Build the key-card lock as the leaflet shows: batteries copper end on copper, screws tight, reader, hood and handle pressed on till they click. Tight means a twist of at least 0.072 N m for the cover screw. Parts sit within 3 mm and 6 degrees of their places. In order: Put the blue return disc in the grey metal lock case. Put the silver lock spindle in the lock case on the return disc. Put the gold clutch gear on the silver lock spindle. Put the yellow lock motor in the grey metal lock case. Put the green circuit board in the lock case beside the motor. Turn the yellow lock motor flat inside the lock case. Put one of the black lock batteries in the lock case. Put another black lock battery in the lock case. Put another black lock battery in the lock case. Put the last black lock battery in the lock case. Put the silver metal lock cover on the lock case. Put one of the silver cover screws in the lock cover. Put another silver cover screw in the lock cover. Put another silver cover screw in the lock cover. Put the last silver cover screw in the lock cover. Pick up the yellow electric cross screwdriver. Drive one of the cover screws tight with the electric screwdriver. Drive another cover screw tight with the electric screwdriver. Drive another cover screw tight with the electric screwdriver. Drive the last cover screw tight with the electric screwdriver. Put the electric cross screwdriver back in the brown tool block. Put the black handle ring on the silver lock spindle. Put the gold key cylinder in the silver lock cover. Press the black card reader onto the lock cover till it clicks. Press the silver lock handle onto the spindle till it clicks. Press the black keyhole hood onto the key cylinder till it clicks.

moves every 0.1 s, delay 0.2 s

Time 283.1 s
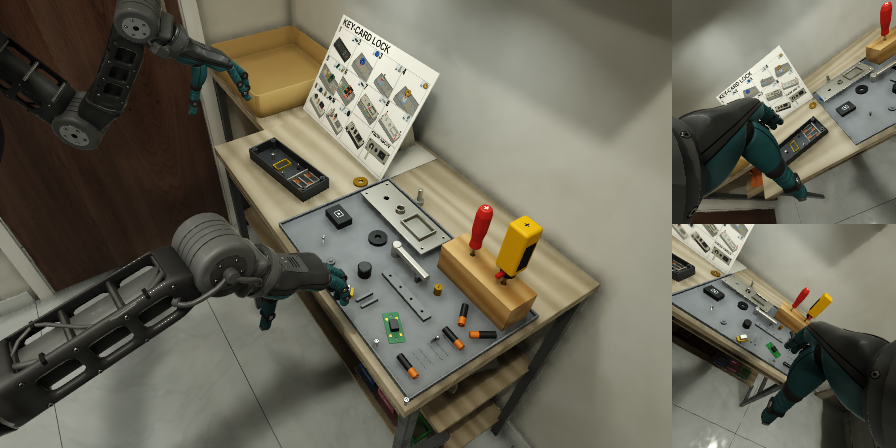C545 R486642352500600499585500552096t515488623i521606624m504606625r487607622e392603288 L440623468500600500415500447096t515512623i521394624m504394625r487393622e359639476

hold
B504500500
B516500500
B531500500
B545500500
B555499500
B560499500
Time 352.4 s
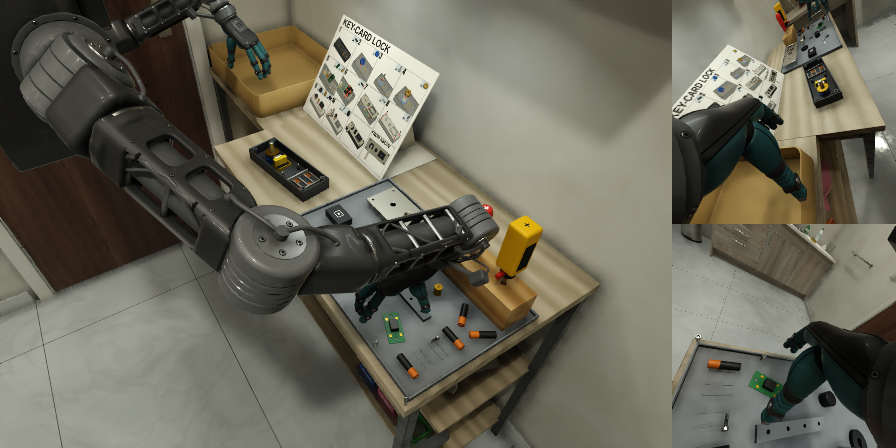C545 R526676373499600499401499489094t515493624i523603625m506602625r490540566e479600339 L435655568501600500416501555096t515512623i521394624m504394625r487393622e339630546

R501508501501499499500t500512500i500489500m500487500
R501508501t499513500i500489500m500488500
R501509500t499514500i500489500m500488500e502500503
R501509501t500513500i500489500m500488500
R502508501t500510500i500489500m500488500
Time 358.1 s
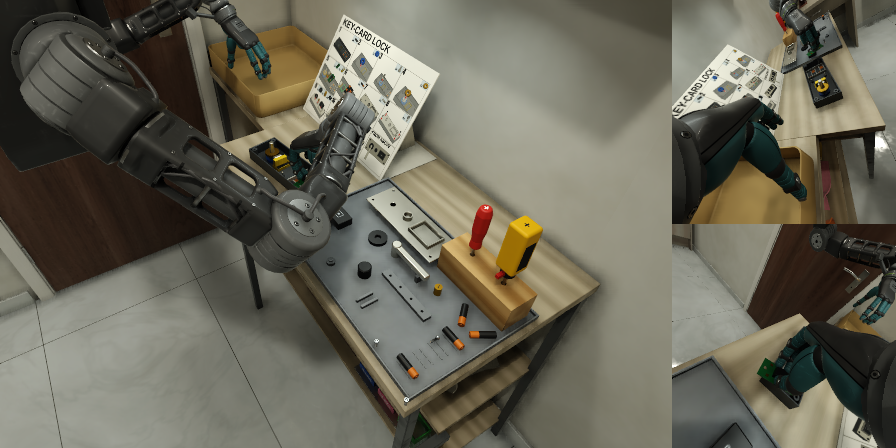C545 R481674472496600501422496562011t515534624i524560625m506560625r490543556e480624376 L435655568501600500416501555096t515512623i521394624m504394625r487393622e339630546

R482507538501509500500
R488505526501506500500
R493503515501504500500
R497502508
R498501503500501500500
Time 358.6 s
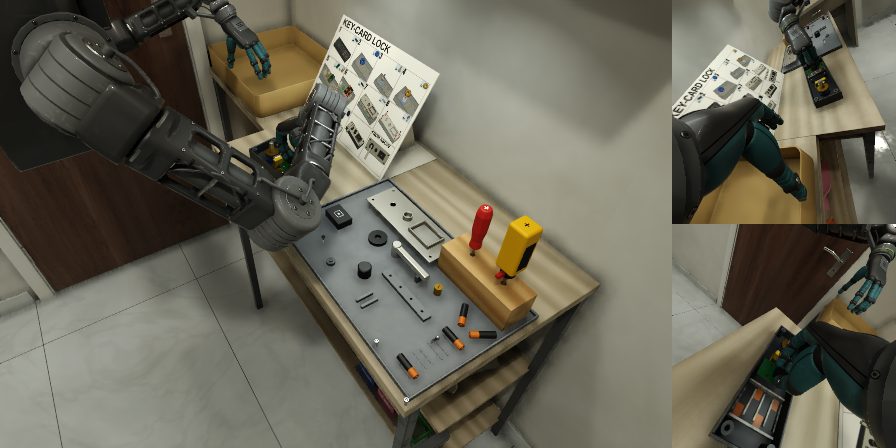C545 R472678492496600502433495574011t515534624i524560625m506560625r490543556e477628388 L435655568501600500416501555096t515512623i521394624m504394625r487393622e339630546

hold
R500500500
R500500500
hold
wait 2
R500505500
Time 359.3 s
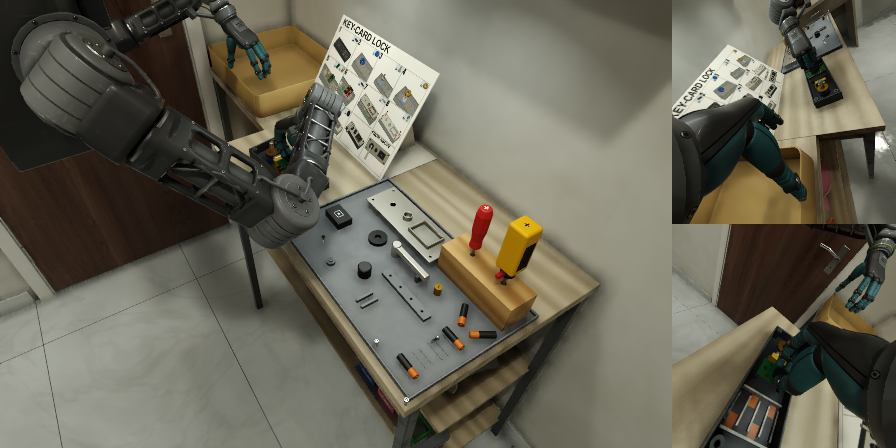C545 R471678493496600502434495575011t515534624i524560625m506560625r490543556e477628389 L435655568501600500416501555096t515512623i521394624m504394625r487393622e339630546

R499510500499500501500
R499512499
R499512499499500501500
R499511500
R500510501
R500506501
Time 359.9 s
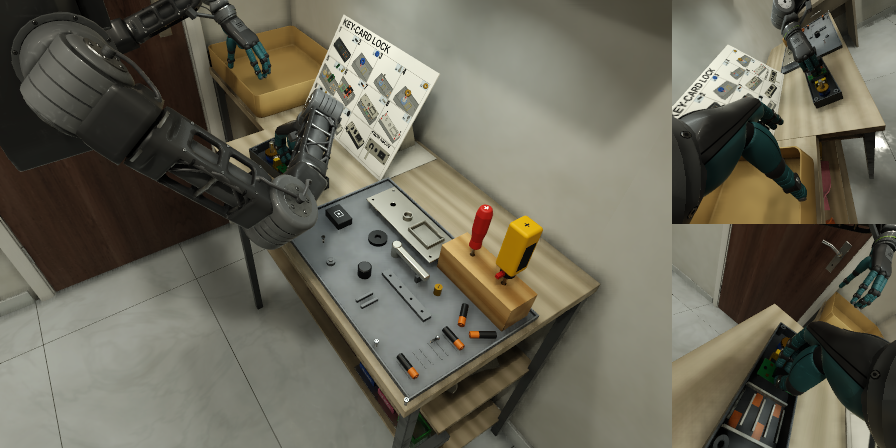C545 R470683493494600501434495575011t515534624i524560625m506560625r490543556e475630390 L435655568501600500416501555096t515512623i521394624m504394625r487393622e339630546

R500503500
hold
hold
hold
Rt501508498i499496499m500496499
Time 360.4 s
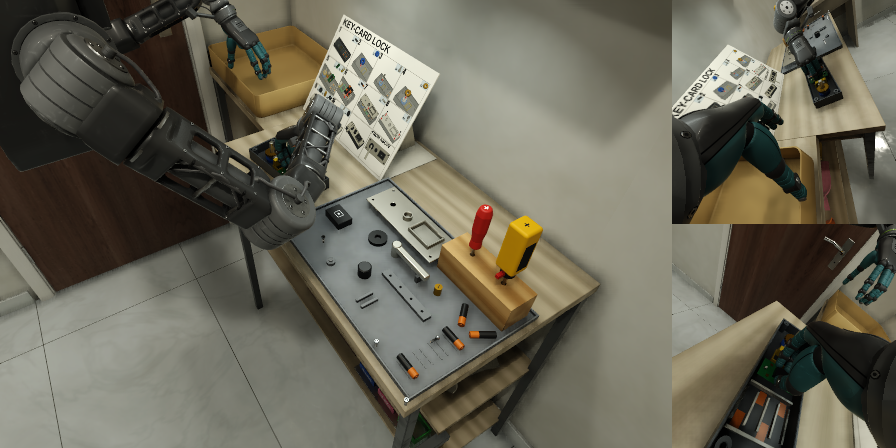C545 R470685493494600501434495575011t515534624i524560625m506560625r490543556e475630390 L435655568501600500416501555096t515512623i521394624m504394625r487393622e339630546

Rt499500500i500499500m500499500
Rt500498500i500502500m500502500
Rt500498500i500503500m500503500
hold
Ri500501500m500501500
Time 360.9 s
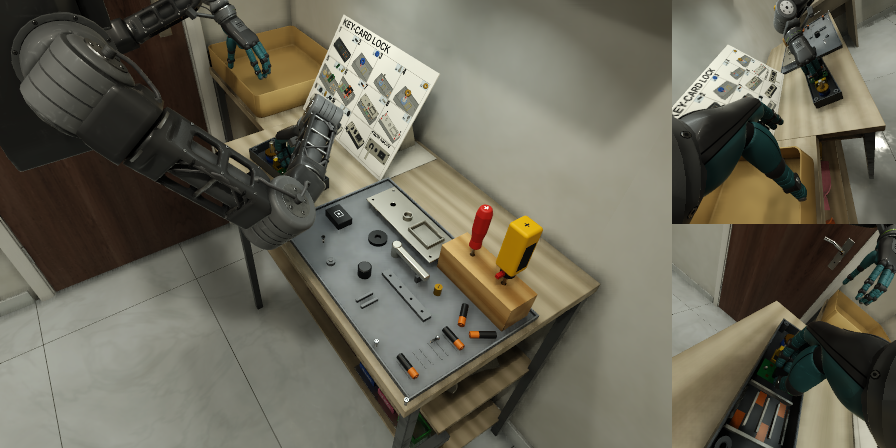C545 R470685493494600501434495575015t515531624i524561625m506561626r490543556e475630390 L435655568501600500416501555096t515512623i521394624m504394625r487393622e339630546

R500492500t500499500m500502500r500499504e506495499
R500476500500501500500r500498506e509492497
R499470501500505499500i500501500r500497507
R497479502501510497500t500499500r500499505
R496491502502514496500r500500504
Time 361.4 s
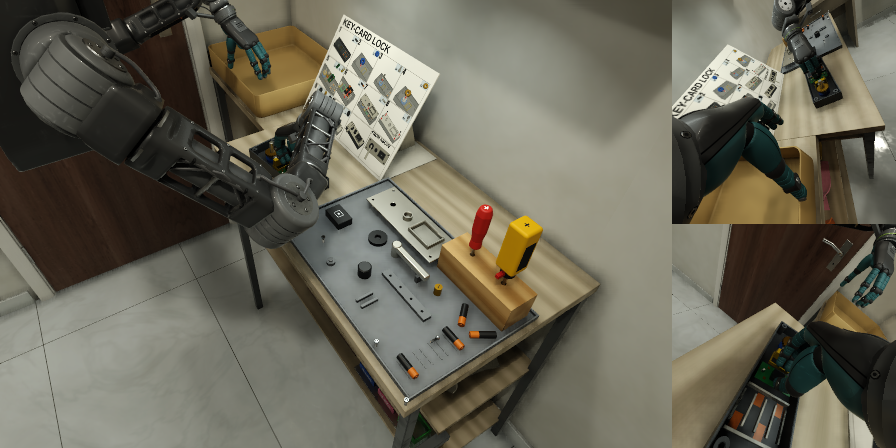C545 R470679493495600501435496576018t515530624i524563625m506564626r490541561e477628389 L435655568501600500416501555096t515512623i521394624m504394625r487393622e339630546

R495496503502517496500
R495498503502518495500
R494499504502518495500
R494499504502517495500
R495499505502517494500
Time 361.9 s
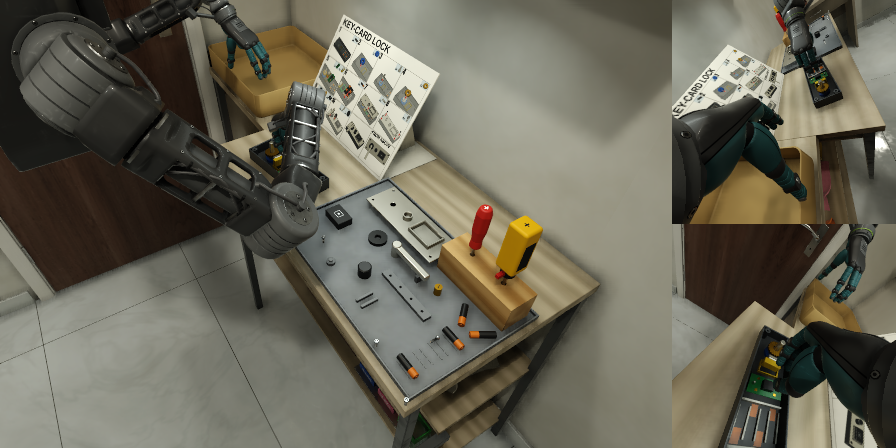C545 R469675495504600504458498591019t515530624i524564625m506565626r490540566e475630383 L435655568501600500416501555096t515512623i521394624m504394625r487393622e339630546

R495499505501518494500
R495499505501518495500
R495499505501518495500
R495500505500518494500
R495500505500518494500
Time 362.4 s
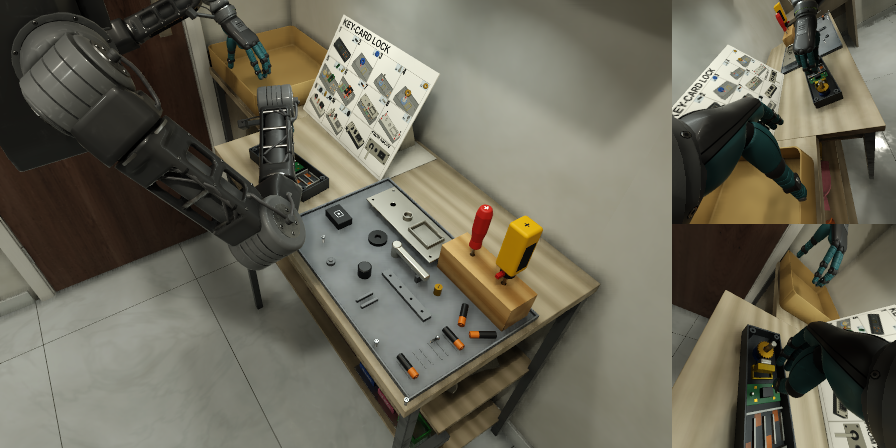C545 R467675497514599503489498599020t515530624i524564625m506565626r490540566e468636383 L435655568501600500416501555096t515512623i521394624m504394625r487393622e339630546

R496499505499518494500
R496500505499518494500
R496500506499518494500
R495501506498518494500
R496500506497518495500
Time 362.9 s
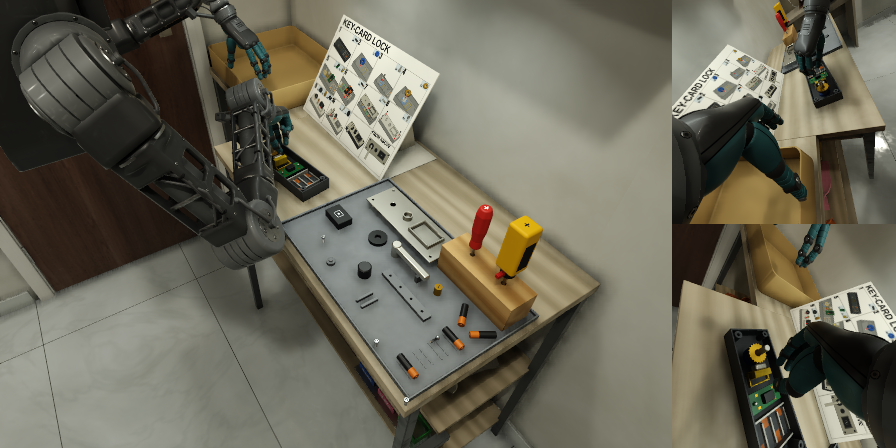C545 R464675500525597494525499597020t515530624i524564625m506565626r490540566e458642390 L435655568501600500416501555096t515512623i521394624m504394625r487393622e339630546

R496501505497518495500e487504523
R497501505497518495500
R497501506497517495500
R496501506497517495500
R496501506496518495500
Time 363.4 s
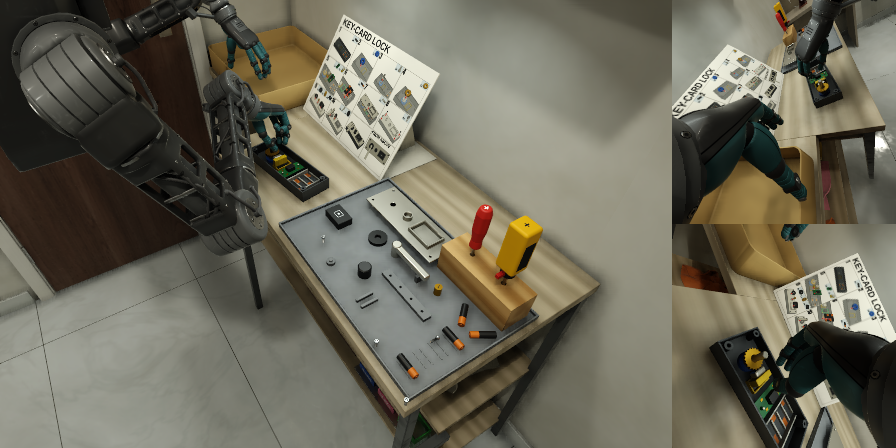C545 R463675502529594480555500583020t515530624i524564625m506565626r490540566e450644403 L435655568501600500416501555096t515512623i521394624m504394625r487393622e339630546

R497501506496518496500e488495529
R497501505497515497500e496493524
R499500503498509498500e502493516
R500500501499504499500e505495508
Re507496504
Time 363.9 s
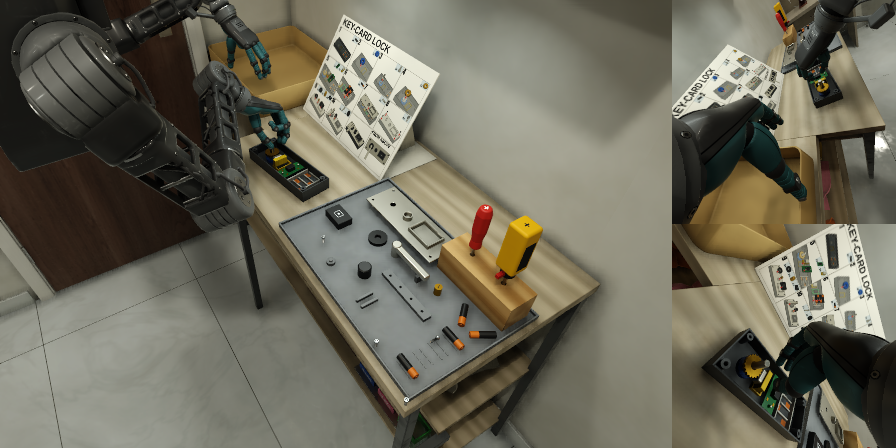C545 R461676504528590467575500566020t515530624i524564625m506565626r490540566e446642415 L435655568501600500416501555096t515512623i521394624m504394625r487393622e339630546

R500501500
R500501500500500500500
hold
hold
hold
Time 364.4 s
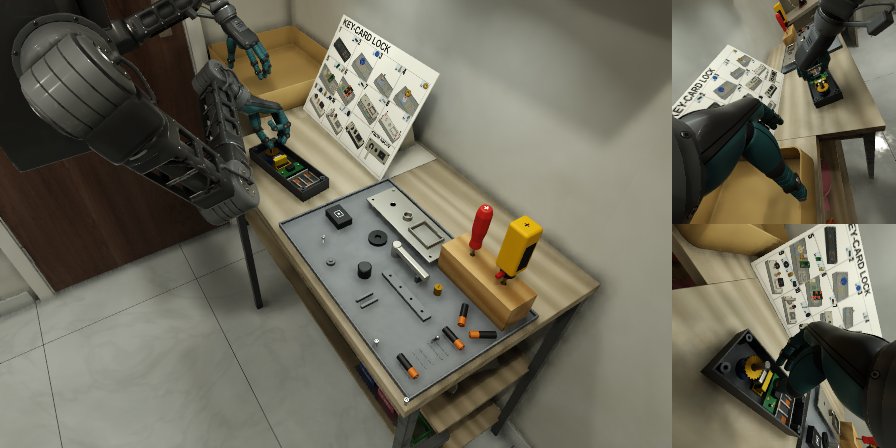C545 R461676504528590466577500564020t515530624i524564625m506565626r490540566e448641416 L435655568501600500416501555096t515512623i521394624m504394625r487393622e339630546

hold
Rt500498501i500502501m500499499
Rt500490502i499512503m499492494
Rt500476502i498527502m499481477
Rt500466499i494533499m500481461
Rt500469497i495528496m501490460
Ri494515496m501497477
hold
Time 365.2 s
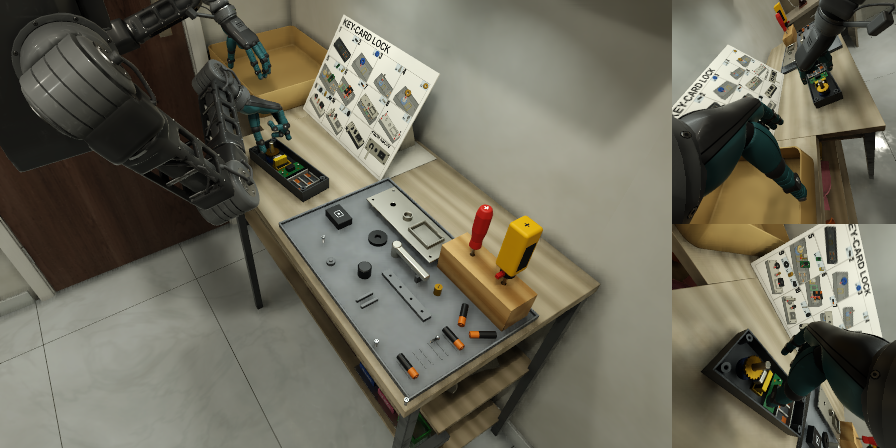C545 R461676504528590466577500564061t515495625i519600626m506543585r490540566e448641416 L435655568501600500416501555096t515512623i521394624m504394625r487393622e339630546

Rm500500496
Rm500501497
R500501499t500516502i499488502e503498501
R500504499i500488502e506497501
R500506499t500514501i500487501e507496501
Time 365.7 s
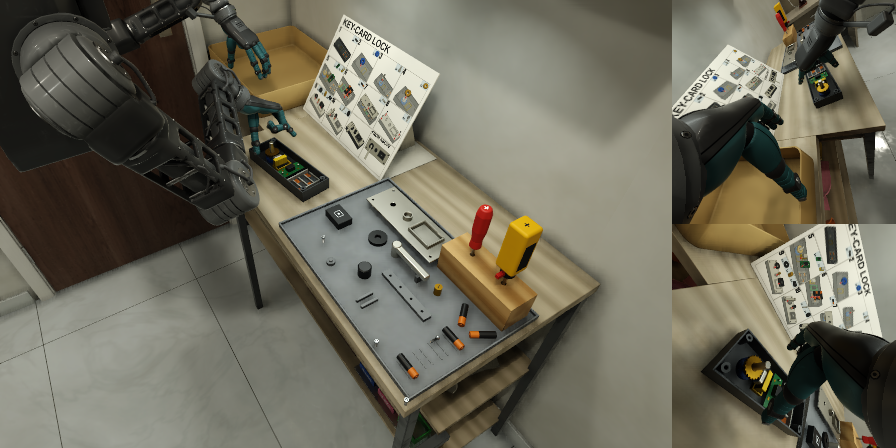C545 R461676504528590466577500564059t515497625i515598625m506543575r490540566e448641416 L435655568501600500416501555096t515512623i521394624m504394625r487393622e339630546

R500507499499500500500t500509500i500489500e506497501
R499507500t500509499i500490499e504498501
R500507500t500510500i500490500e501500500
R500507499t500510500i500488500e500500499
R500507499500501500500t500510500i500488500
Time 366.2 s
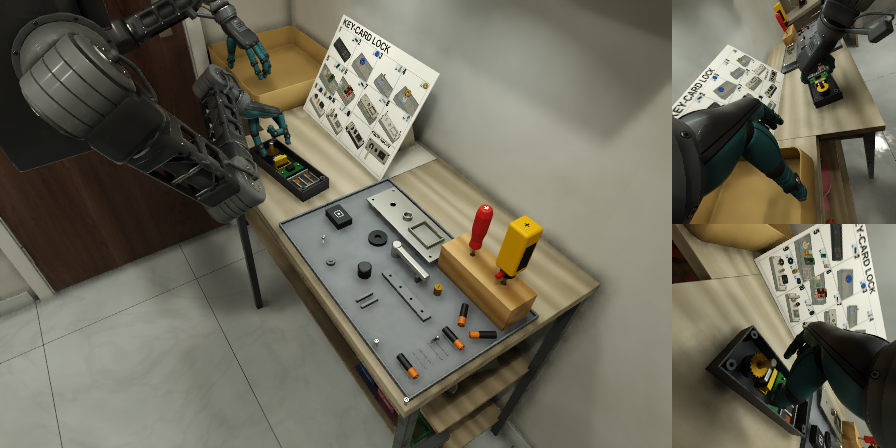C545 R461679504528590466577501564036t515512625i515582625m506543574r490540566e451640416 L435655568501600500416501555096t515512623i521394624m504394625r487393622e339630546

R500508499t500508500i500495500
R499509500t500502500i500497500
R499511500i500498500
R500513500t501504499i501492499m500500499r500500499
R500512500t500502500i500499500m500501500r500500501
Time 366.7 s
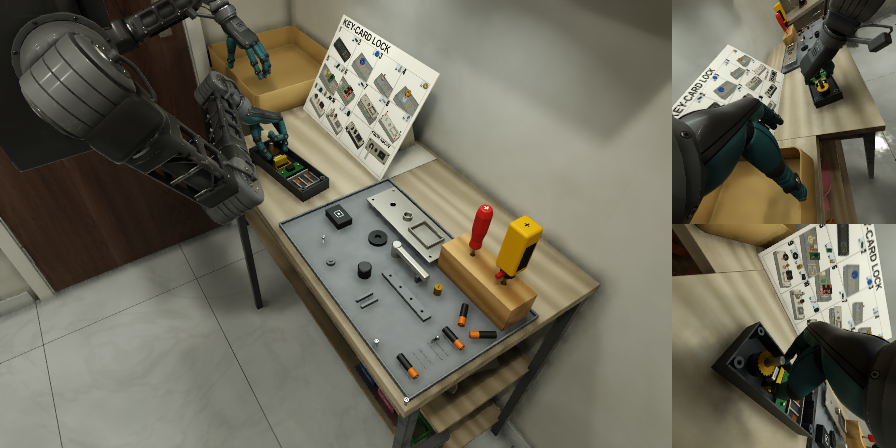C545 R461684503528589465577501564022t515521625i515572626m506543574r490540566e450640416 L435655568501600500416501555096t515512623i521394624m504394625r487393622e339630546

R500508500t500501500r500500501
Rm500500501
hold
R500500500t500506500i500495500
hold
Rt500506500i500494500
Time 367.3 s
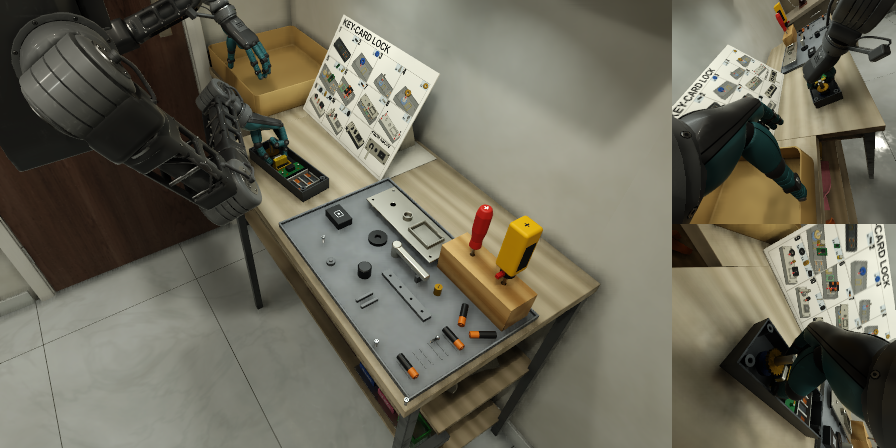C545 R461687503528590465577501564018t515524625i515570626m506543575r490540566e449641415 L435655568501600500416501555096t515512623i521394624m504394625r487393622e339630546

Rt500505500i500494500
Rt500503499i500496499m500500499
Rt501507498i501493498m500500498r500500498
Rt501511496i502489496m500500497r500500497
Rt501512497m500500497r500500497
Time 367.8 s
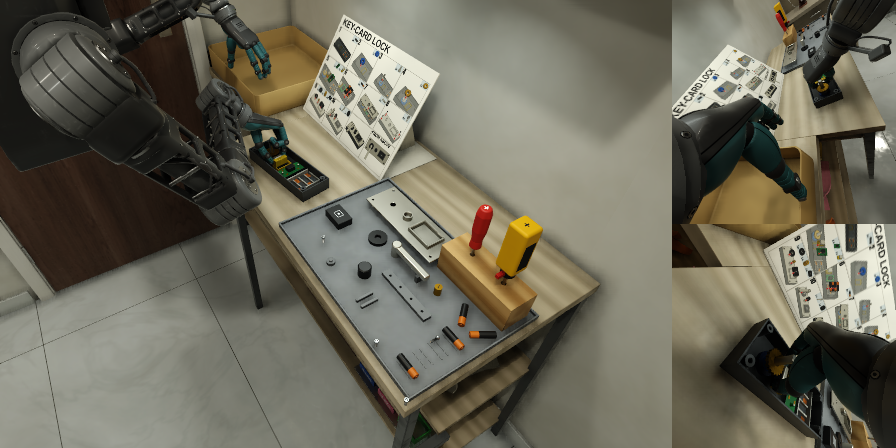C545 R461687503528590465577501564011t515528625i515565626m506544574r490541566e449641415 L435655568501600500416501555096t515512623i521394624m504394625r487393622e339630546

Rt500512497i501488497m500500497r500500497
Rm500500497r500500497
Rm500500497r500500497
R501498499m500500497r500500497
R501495498
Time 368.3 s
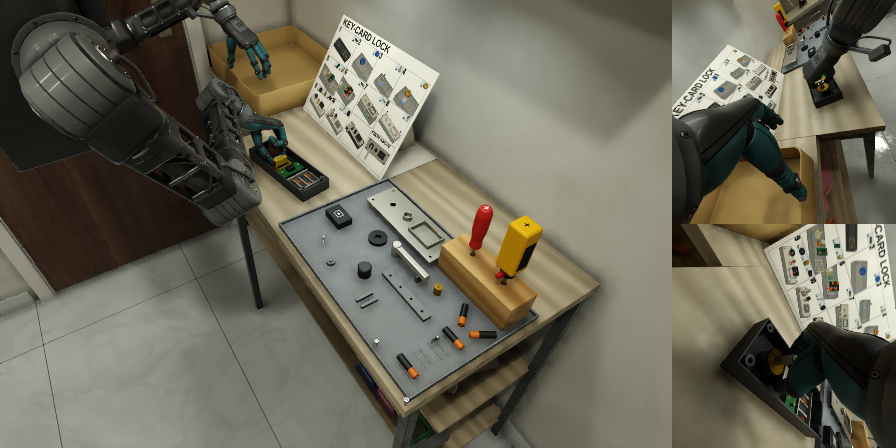C545 R461687503528590465577501564010t515529624i515566626m506544569r490541561e449641415 L435655568501600500416501555096t515512623i521394624m504394625r487393622e339630546

R502492497i502487496m500500497r500501497
R503490497
R504490496m500500497
R503491497m500501498r500501499
R501494498
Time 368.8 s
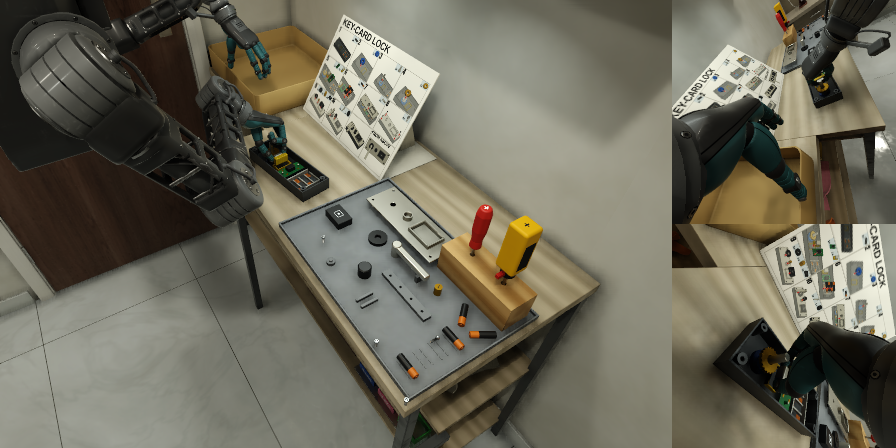C545 R462683502528590465577500564011t515529624i515565626m507544565r490542557e450641414 L435655568501600500416501555096t515512623i521394624m504394625r487393622e339630546

R500497500
hold
hold
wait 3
R501499499506500506500
R502499497512500511500
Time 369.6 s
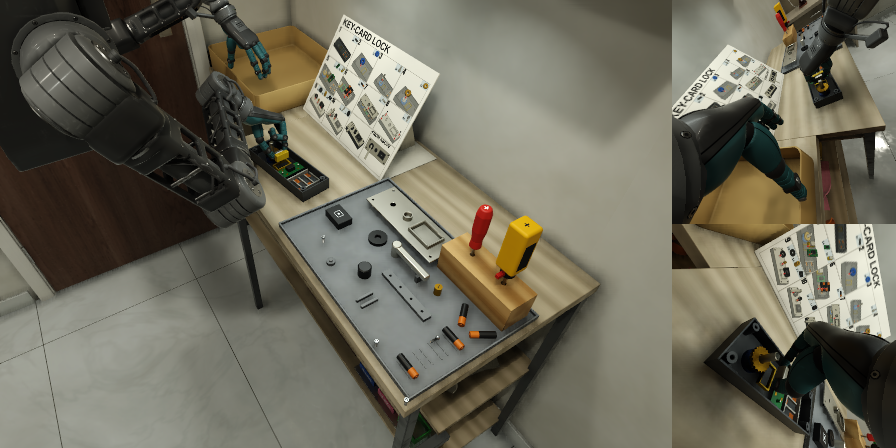C545 R462682501528590465577501564011t515529624i515565626m507545563r490542556e451641414 L435655568501600500416501555096t515512623i521394624m504394625r487393622e339630546

R504500495515500513500
R503500496515500513500e506506471
R503499497515500513500
R503499497515500512500
R503500496515500512500
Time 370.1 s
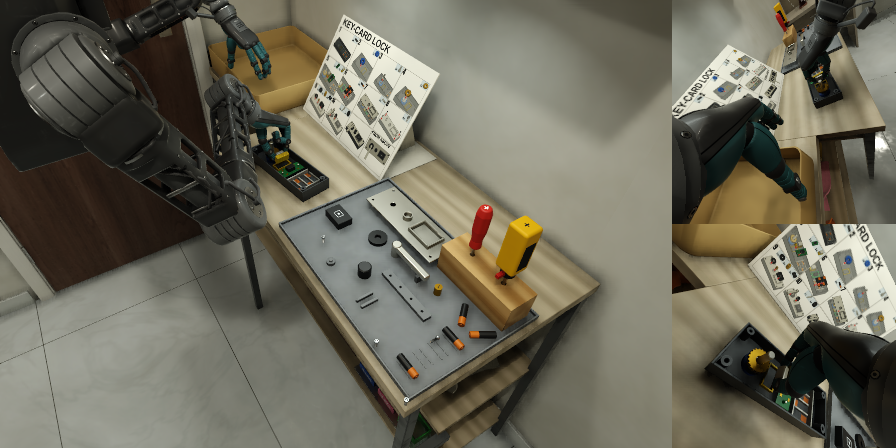C545 R463682501510599486577501564011t515529624i515565626m507545563r490542556e453644400 L435655568501600500416501555096t515512623i521394624m504394625r487393622e339630546

R502501496515500513500
R503501496515500513500
R503500496515500513500
R503501496515500513500
R503501497515501513500
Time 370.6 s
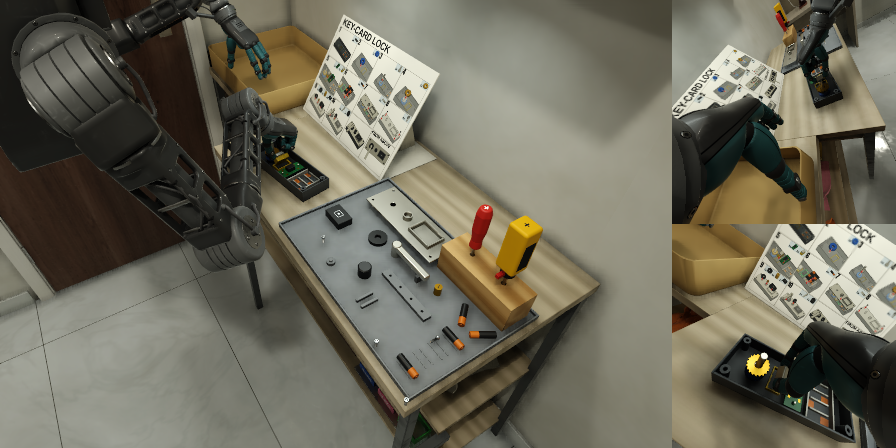C545 R463682500487598514577501564011t515529624i515565626m507545563r490542556e452645385 L435655568501600500416501555096t515512623i521394624m504394625r487393622e339630546

R503502497515501513500e500498475
R503502497516500513500
R503502496515500512500
R502502497514500512500
R502502498511500509500
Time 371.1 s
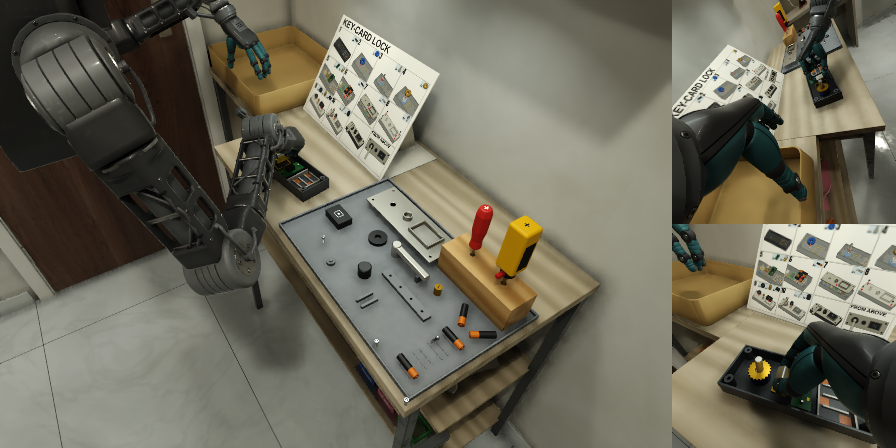C545 R464682499466585540577501564011t515529624i515565626m507545563r490542556e452645373 L435655568501600500416501555096t515512623i521394624m504394625r487393622e339630546

R502501499506500505500
R501500499503500502500
hold
hold
hold
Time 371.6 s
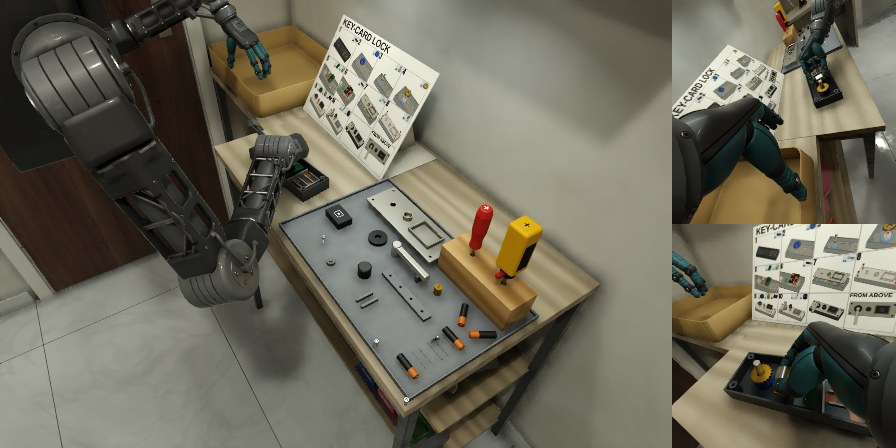C545 R465682499457575551577501564011t515529624i515565626m507545563r490542556e452644369 L435655568501600500416501555096t515512623i521394624m504394625r487393622e339630546

hold
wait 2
R500503502503502501500
R499506503506503502500
R499507502505502502500
R500504501504502501500
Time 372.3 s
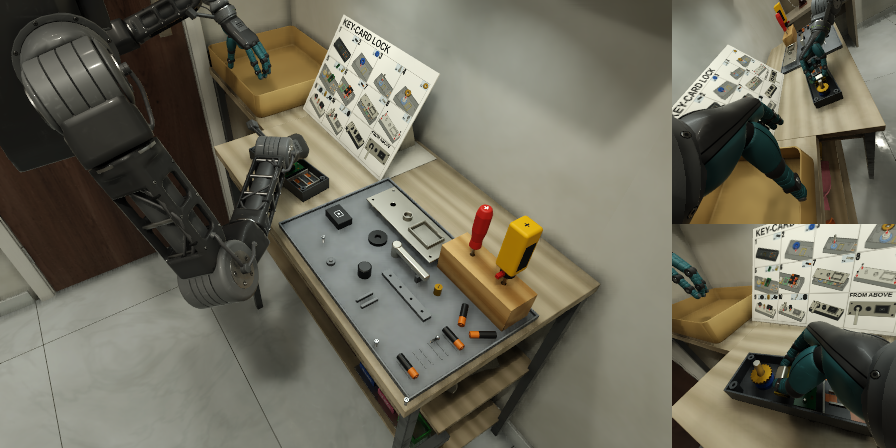C545 R464684500457572555578499562011t515529624i515565626m507545563r490542556e450644369 L435655568501600500416501555096t515512623i521394624m504394625r487393622e339630546

R501502500t499511497m500500499r500501499
hold
hold
R500500500
hold
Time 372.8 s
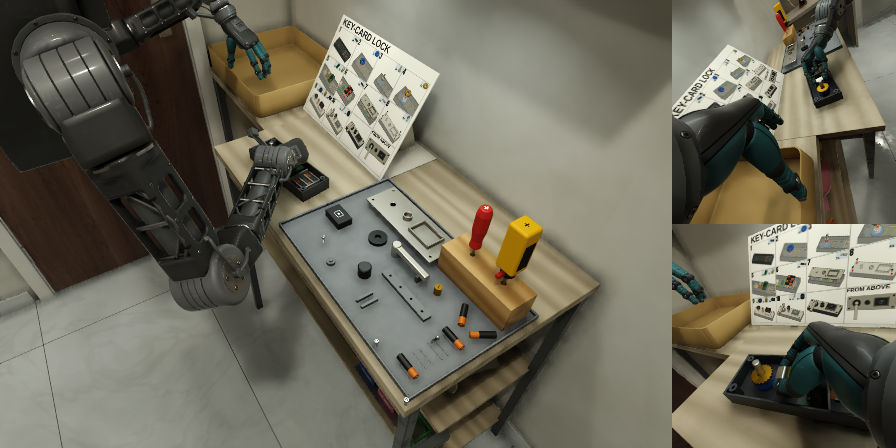C545 R464685500457569558579498561011t514529624i515565626m507545563r490543555e448645368 L435655568501600500416501555096t515512623i521394624m504394625r487393622e339630546

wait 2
R500501500499500499500
R500503500
R500503500499500499500
R500503500
hold
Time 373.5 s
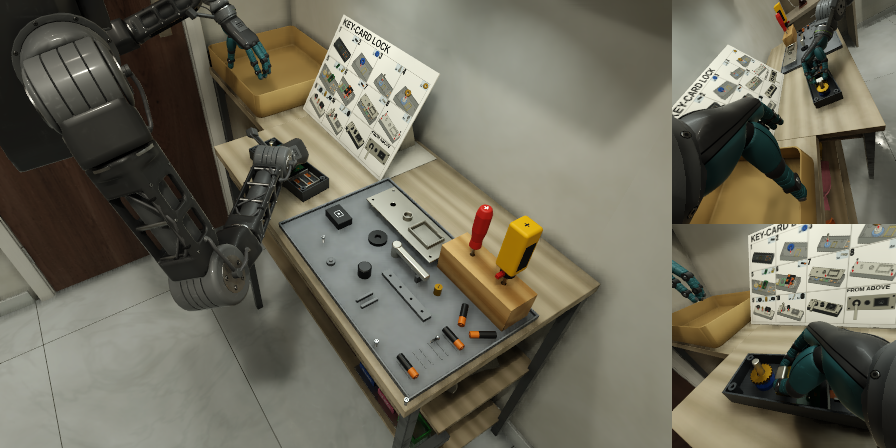C545 R464686500458571557579498561011t514529624i515565626m507545563r490543555e448645369 L435655568501600500416501555096t515512623i521394624m504394625r487393622e339630546

R500502500
hold
hold
hold
R500500501
